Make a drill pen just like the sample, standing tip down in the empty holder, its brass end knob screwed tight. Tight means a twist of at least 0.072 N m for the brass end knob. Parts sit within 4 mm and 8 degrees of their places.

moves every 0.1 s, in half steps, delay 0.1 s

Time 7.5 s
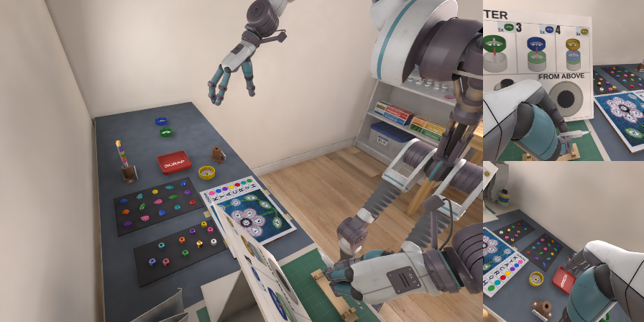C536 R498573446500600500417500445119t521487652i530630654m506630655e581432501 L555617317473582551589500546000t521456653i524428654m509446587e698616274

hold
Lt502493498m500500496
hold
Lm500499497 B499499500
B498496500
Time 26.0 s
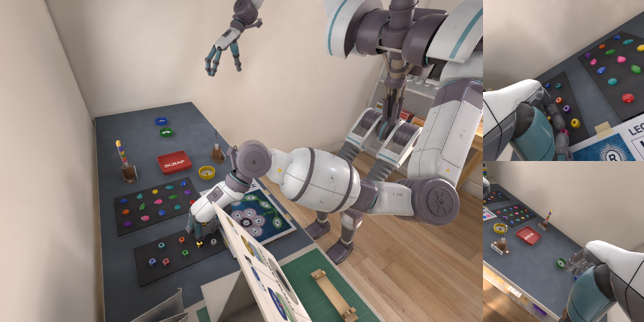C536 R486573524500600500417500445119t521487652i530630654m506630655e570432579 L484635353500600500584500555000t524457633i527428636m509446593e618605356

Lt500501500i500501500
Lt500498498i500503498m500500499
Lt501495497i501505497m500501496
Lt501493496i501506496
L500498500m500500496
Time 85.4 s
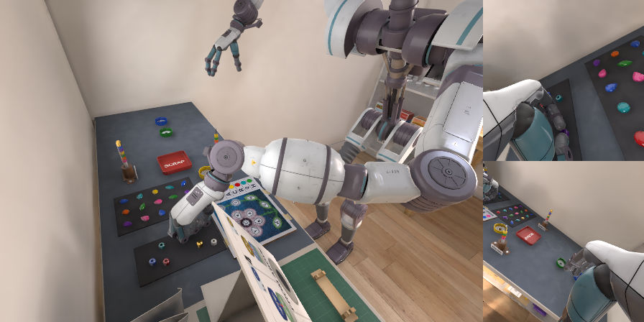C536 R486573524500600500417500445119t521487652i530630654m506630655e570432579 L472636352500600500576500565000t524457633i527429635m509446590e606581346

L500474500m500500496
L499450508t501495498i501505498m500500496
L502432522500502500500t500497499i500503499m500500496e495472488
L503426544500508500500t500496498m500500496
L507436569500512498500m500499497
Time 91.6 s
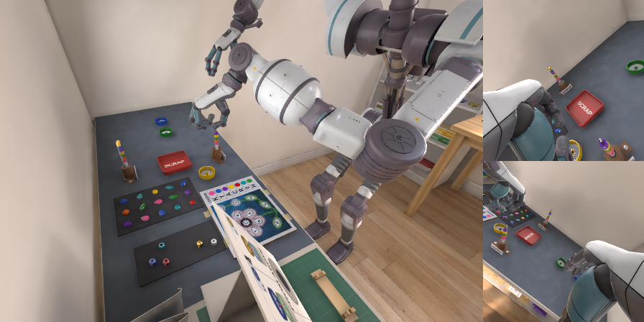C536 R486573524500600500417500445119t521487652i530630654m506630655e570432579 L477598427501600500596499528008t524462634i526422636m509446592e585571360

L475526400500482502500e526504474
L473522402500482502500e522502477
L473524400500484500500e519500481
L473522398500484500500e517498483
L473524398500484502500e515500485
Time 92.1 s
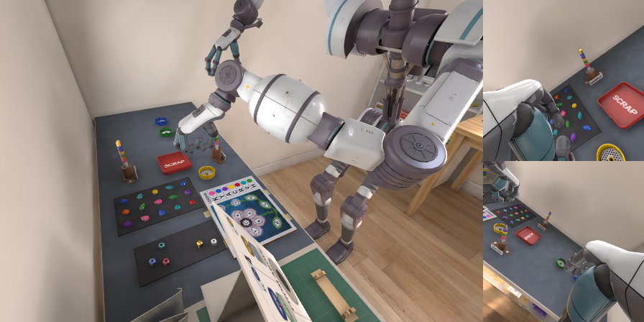C536 R486572524500600500417500445119t521487652i530630654m506630655e570432579 L469604400501600501591499542007t524462634i526422636m509446593e591571353

L475526400498482502500e511500489
L475524400498482502500e509498491
L475522402498484502500e504496494
L475522400500484502500e502496496
L475522400500484502500e498494498
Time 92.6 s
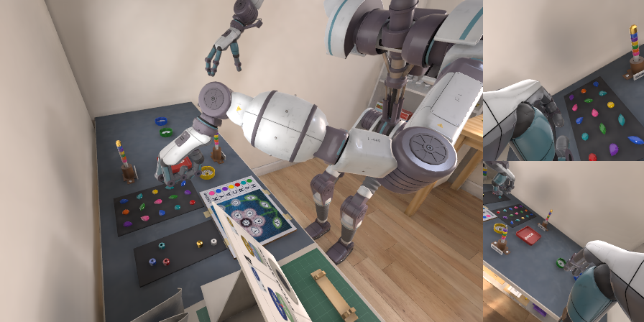C536 R486573524500600500417500445119t521487652i530630654m506630655e570432579 L462610373501600501583499556007t524462634i526422636m509446593e593570351

L473524400498484500500
L471524400498484502500
L471524400498482502500
L475524402498482502500
L476520410498486502500
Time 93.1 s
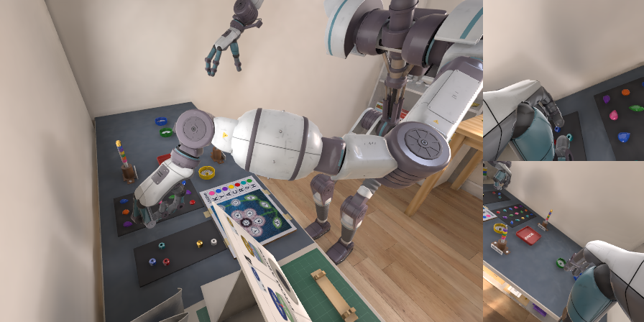C536 R486573524500600500417500445119t521487652i530630654m506630655e570432579 L455617346501600501573499568007t524462634i526422636m509446593e590568352

L477520420498488502500
L482516441498490502500e477482516
L489510461498492502500
L493502481
hold
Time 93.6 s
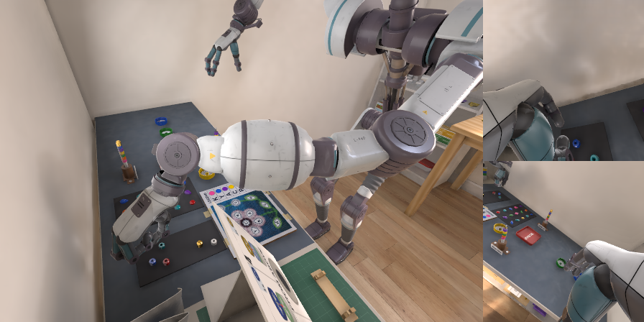C536 R486573524500600500417500445119t521487652i530630654m506630655e570432579 L451621329501600501567499575007t524462634i526422636m509446593e584564357

hold
hold
L502520500
L504540498
L504556500
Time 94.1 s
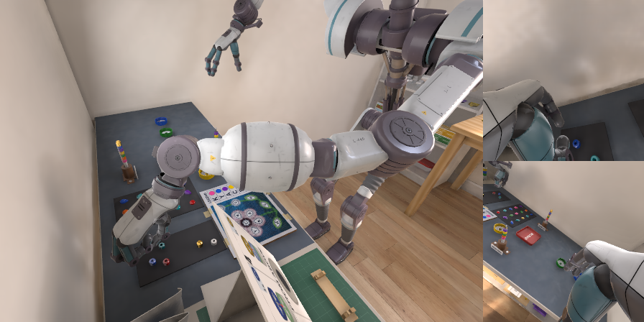C536 R486573524500600500417500445119t521487652i530630654m506630655e570432579 L451625329500600500567499575007t524462634i526422636m509446593e584566358

L502556500
L502548500
L502536500
L500518500
hold
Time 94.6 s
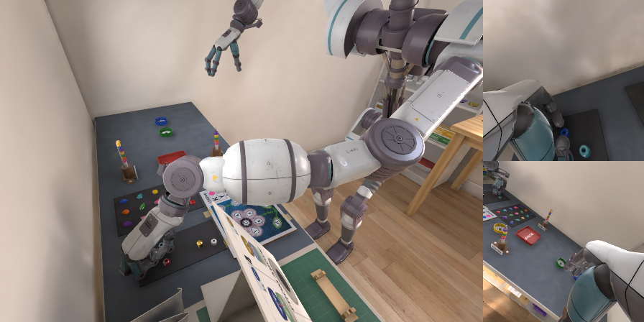C536 R486573524500600500417500445119t521487652i530630654m506630655e570432579 L451636329500600500567499574007t524462634i526422636m509446593e584570360

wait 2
Lt500498500i500502500
Lt500495500i500505500
Li500505500
Lt500496500i501506500
Lt500497500i501506500
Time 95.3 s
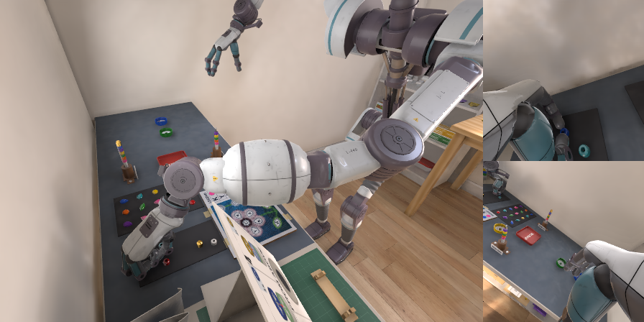C536 R486573524500600500417500445119t521487652i530630654m506630655e570432579 L451636329500600500567500575001t524457634i527427636m509446593e584571361

Lt500502499i500501499
Lt500499498i500502498m500500499
Lt501498498m500500497
L500498500t501496499i501503499m500501496
L500482500i501504499m500500496
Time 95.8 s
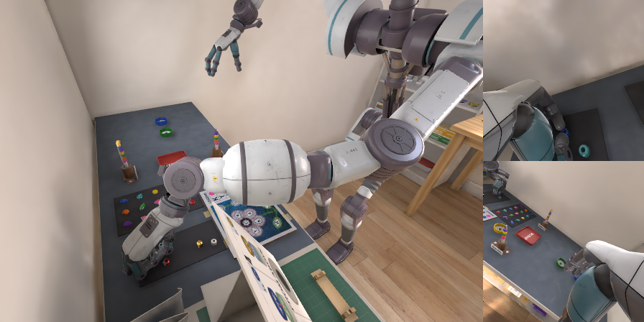C536 R486573524500600500417500445119t521487652i530630654m506630655e570432579 L451636329500600500567500575000t524457633i527429635m509446591e584571361

L500462502t501496498m500500496
L503440516500502500500t501495498i501506498m500500496e512480477
L510430537500506500500t501494497i501506497m500500496e518480467
L516436565500512500500t500493497i501507496m500500496
L522454586500518498500
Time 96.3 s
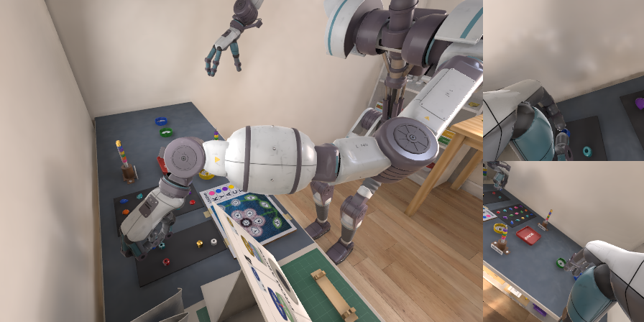C536 R486573524500600500417500445119t521487652i530630654m506630655e570432579 L452623334499600500569501573000t524457633i528430636m509446584e587568356

L523468600500520498500t500492497i501508496m500499497
L523474604502520498500
L525476604502520498500m500499497e517506487
L527476602502522498500e513502489
L527476602502522498500e508504495
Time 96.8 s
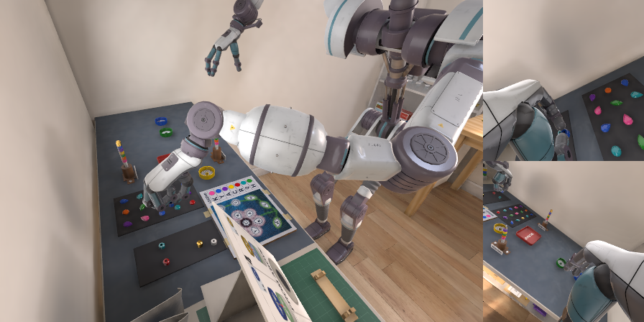C536 R486573524500600500417500445119t521487652i530630654m506630655e570432579 L459614360499600499581501559000t524457634i527430636m509445580e593570350

L525474602502522498500e502504500
L525474604502520498500e498502502
L525472604502520498500e496500504
L527474604502522498500e493500508
L527472602502522498500e489498509
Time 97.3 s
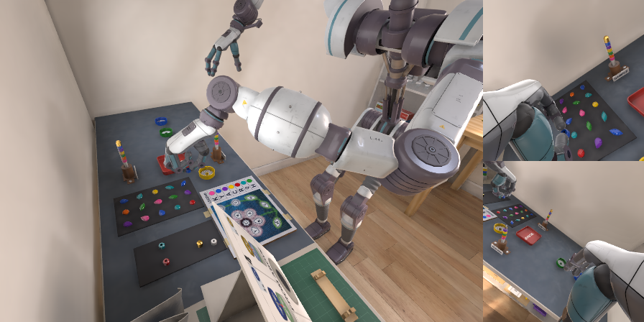C536 R486573524500600500417500445119t521487652i530630654m506630655e570432579 L467606390499600499591501541000t524457634i527430636m509445579e594571350

L527474604500520498500e485500513
L527476606500520498500e481500517
L525476606502522498500e479498519
L525478604502520498500e479498521
L527484604502520498500e476500524
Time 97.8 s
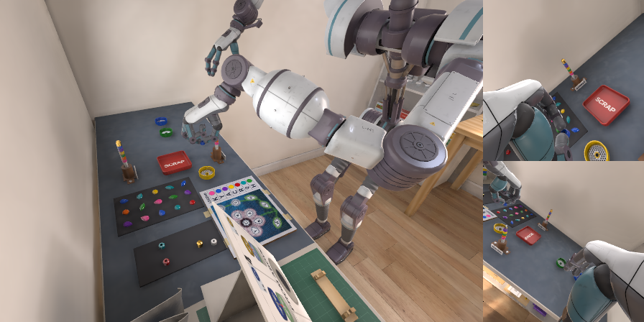C536 R486573524500600500417500445119t521487652i530630654m506630655e570432579 L473600414500600500597500525000t524457634i527430636m509445579e591571353

L525488604500520498500t501493497i501506497
L524498594500518498500t501494497
L520502586502516500500i501505497
L516504563502512500500t501495498
L511502543500508500500t501496498i501504498m500500501
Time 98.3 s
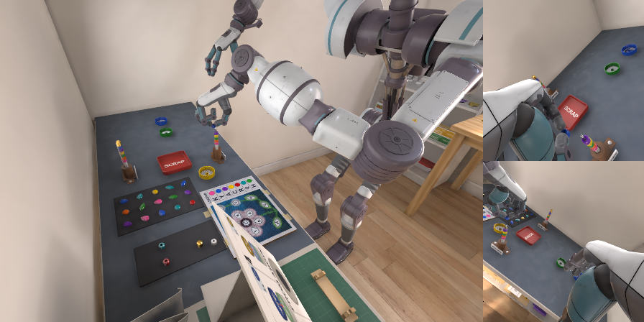C536 R486573524500600500417500445119t521487652i530630654m506630655e570432579 L479598440500600500600500509000t524457634i527430636m509445579e585572360

L505504520500504500500m500500502
hold
Lt500496498
hold
hold
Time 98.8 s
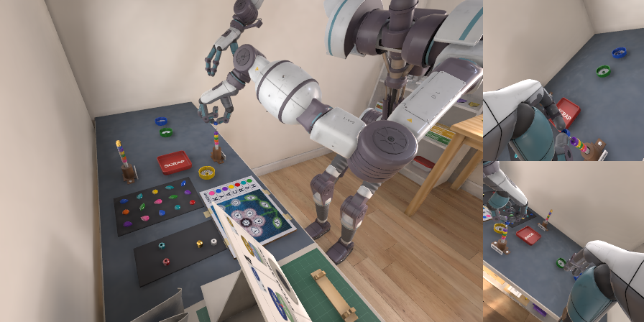C536 R486573524500600500417500445119t521487652i530630654m506630655e570432579 L480599443500600500600500506000t524457634i527430636m509445581e583573362

L500502498i500503498m500500501
L500506496t500497498m500501502
L500508496m500501502
L502506498m500500502
L502506500m500500502
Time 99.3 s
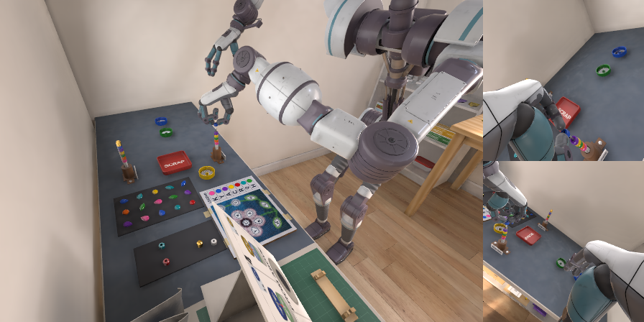C536 R486573524500600500417500445119t521487652i530630654m506630655e570432579 L481600443500600500600500506000t524457633i527430636m509445583e584574362

L500508502
L500508500
L500508500e500496498
L500510500
L500510500
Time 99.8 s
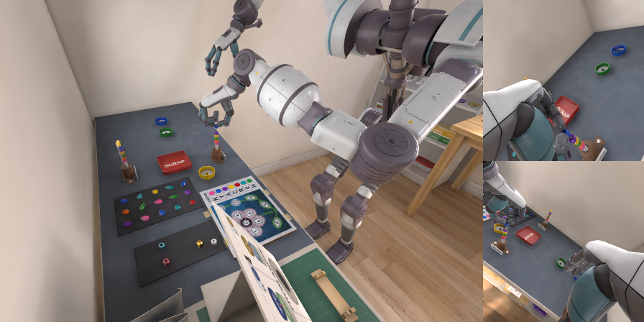C536 R486573524500600500417500445119t521487652i530630654m506630655e570432579 L481602443500600500600500506000t524457633i527430636m509446584e584574362

L500510500
L500508500
L500508500
L500508500
L500508500
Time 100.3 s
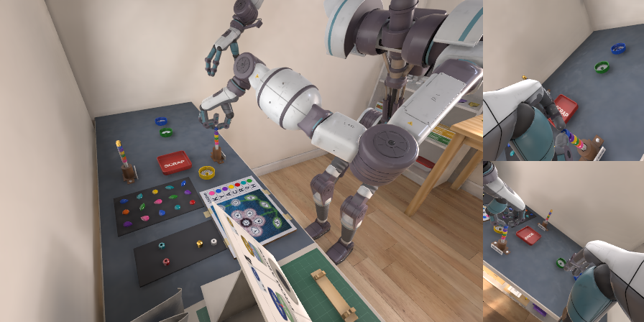C536 R486573524500600500417500445119t521487652i530630654m506630655e570432579 L481605443500600500600500506000t524457633i527430636m509446584e585575362

L500508498
L500506498
hold
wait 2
L500498500t500498499i500501499
Lt499500500i500501500
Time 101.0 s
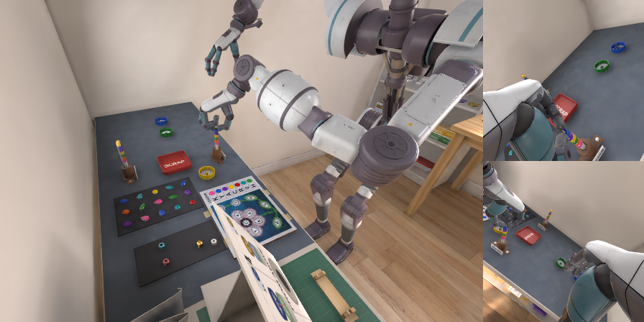C536 R486573524500600500417500445119t521487652i530630654m506630655e570432579 L481606443500600500600500506000t524457633i527430636m509446584e585576362

L500496500t500501500i500499500
L500492500
L500474500t501502500i500498500
L500458494t500505500i499494500m500500504
L500456470500492500500t500504500i499494500m500500506
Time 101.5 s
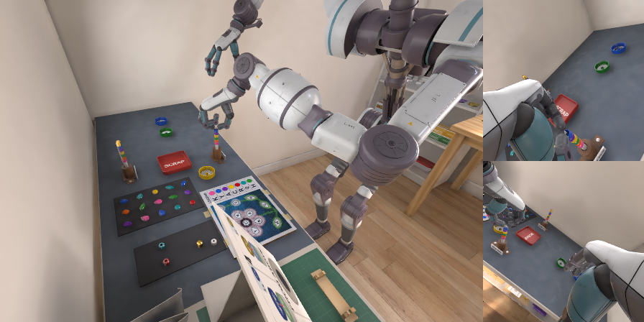C536 R486573524500600500417500445119t521487652i530630654m506630655e570432579 L481603443500600500600500506001t524458633i527429636m509445584e585575362

L500468440500482498500t500502500m500500506e512478475
L500494414500474498500i500498500m500500504e524490468
L497514400500470500500e532502466
L497530394500468500500m500500502e536512466
L499528394500468500500e536510470
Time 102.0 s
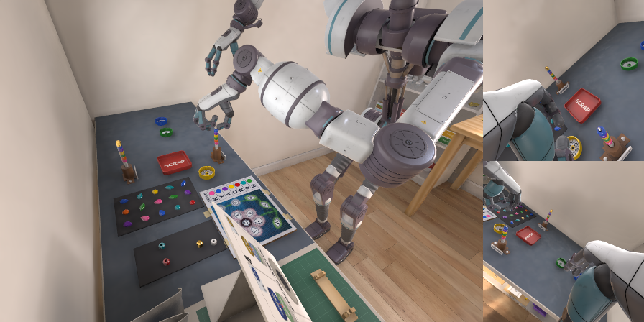C536 R486573524500600500417500445119t521487652i530630654m506630655e570432579 L481598426500600500597500523007t524462633i526422636m509446592e589572356

L499530396498468500500e534510472
L499526396498468500500e532506476
L499528396500468500500e530508478
L497526394500468500500e527506480
L497532394498470500500e525506484
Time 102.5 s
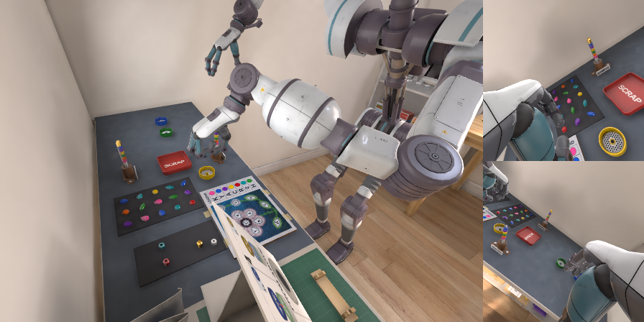C536 R486572524500600500417500445119t521487652i530630654m506630655e570432579 L480605398500600501586500551007t524462633i526422636m509446593e598574348

L497528392498470500500e521502485
L497528394498468500500e519504487
L497528394498468500500e515504491
L497526396498468502500e511502493
L497526398498468502500e506500494
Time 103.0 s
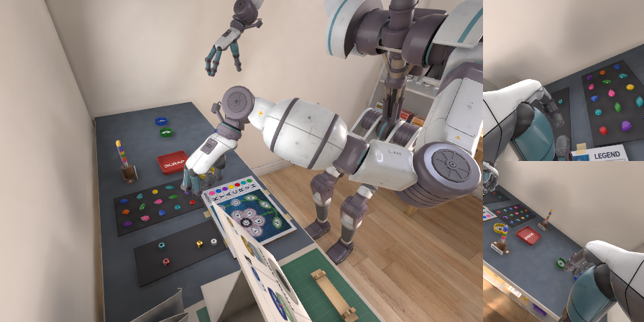C536 R486572524500600500417500445119t521487652i530630654m506630655e570432579 L479614366501600501566499575007t524462633i526422636m509446593e604575344

L497526404498470500500e502500498
L496520414498474500500e500498500
L498516436498482500500e500498500
L499510458498488502500
L499504480498494502500
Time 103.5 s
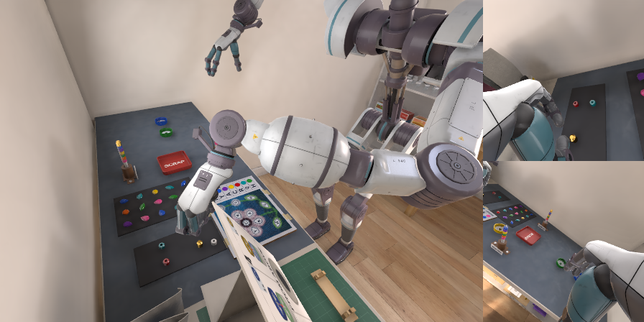C536 R486573524500600500417500445119t521487652i530630654m506630655e570432579 L479620345501600501548499588007t524462633i526422636m509446593e604575344

hold
L500500500
hold
L500504500
L500520500
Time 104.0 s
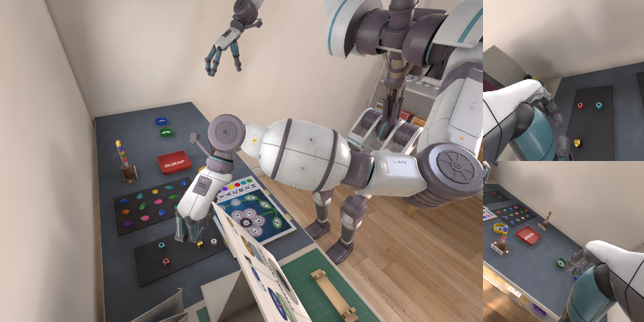C536 R486573524500600500417500445119t521487652i530630654m506630655e570432579 L479620342500600500545500589007t524462633i526422636m509446593e604575344

L500538498
L500554498
L498558500
L498550500e501514508
L500534502
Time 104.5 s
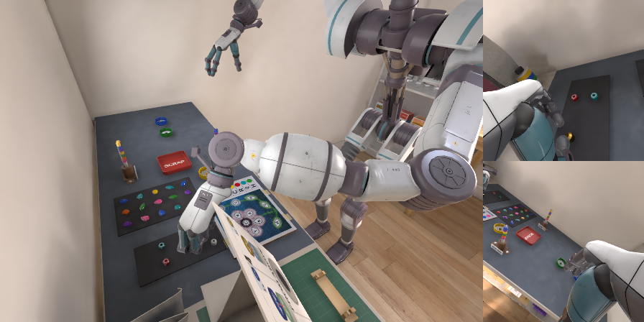C536 R486573524500600500417500445119t521487652i530630654m506630655e570432579 L478632342500600500545500589007t524462633i526422636m509446593e605580346

L502516500
hold
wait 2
Lt500498500i500502500
Lt500495500i500505500
hold
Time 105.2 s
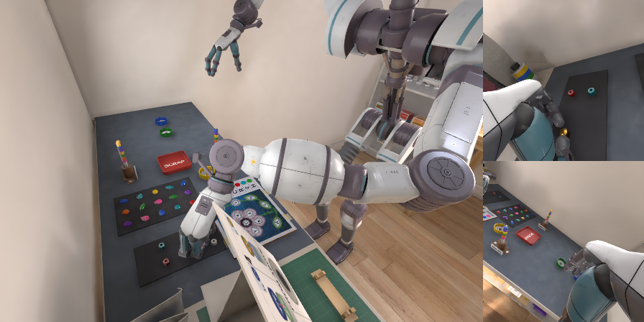C536 R486573524500600500417500445119t521487652i530630654m506630655e569432579 L479635342500600500545500589006t524461633i526423636m509446593e606581346

Lt500496500i501505500
Lt500497500i501505500
Lt500501499i500502499
Lt500498498i500503498m500500497
Lt501498498m500500496
